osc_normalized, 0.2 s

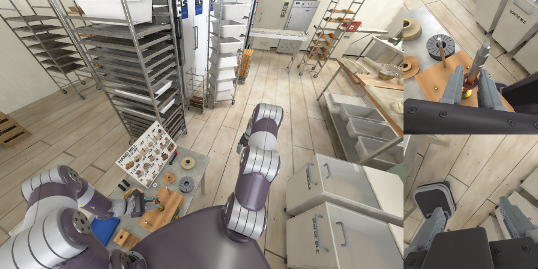R 398 -503 257, 0 0 -100, 0 -100 0, 94. L 314 100 210, -1 -79 -61, -100 1 1, 27. Base. Camera 17 -32 972, 63 -26 -73, -39 -92 0

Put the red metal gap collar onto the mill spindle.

[0.002, 0.001, 0.000, 0.000, 0.000, 0.000, -1.00, -0.003, 0.004, -0.107, 0.000, 0.000, 0.000, 1.00, 0.000, 0.000, 0.000]
